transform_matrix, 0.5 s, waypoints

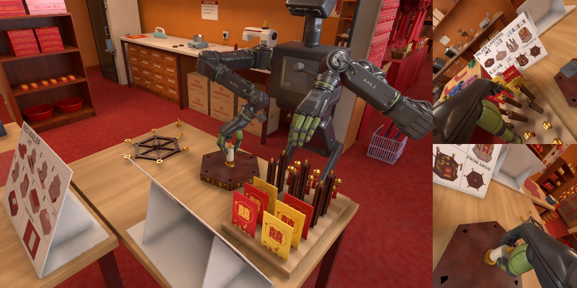R 470 -54 73, 1 0 -100, 80 -60 1, 19, tips 13 29 124, 23 63 126, 6 62 125, -10 43 56, -22 42 51. L 459 220 239, 0 0 -100, -100 0 0, 96, tips 15 12 123, 21 -106 124, 4 -106 125, -13 -107 122, -28 -104 102. Base. Camera 1169 531 626, -63 -59 -50, -68 73 0
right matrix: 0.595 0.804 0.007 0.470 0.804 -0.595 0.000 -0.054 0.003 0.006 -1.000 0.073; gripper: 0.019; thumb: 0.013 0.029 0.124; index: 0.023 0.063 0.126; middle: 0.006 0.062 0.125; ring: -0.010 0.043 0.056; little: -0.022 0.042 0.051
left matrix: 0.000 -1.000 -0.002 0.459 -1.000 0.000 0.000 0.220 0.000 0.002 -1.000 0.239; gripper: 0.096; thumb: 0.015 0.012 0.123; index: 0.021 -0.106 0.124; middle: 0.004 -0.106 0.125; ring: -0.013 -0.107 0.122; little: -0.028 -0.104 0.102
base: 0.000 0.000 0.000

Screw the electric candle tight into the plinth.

right matrix: 0.995 0.101 -0.002 0.470 0.101 -0.995 -0.001 -0.052 -0.003 0.000 -1.000 0.073; gripper: 0.003; thumb: 0.019 0.066 0.108; index: 0.020 0.041 0.117; middle: 0.005 0.046 0.116
left matrix: 0.000 -1.000 -0.002 0.459 -1.000 0.000 0.001 0.219 -0.001 0.002 -1.000 0.238
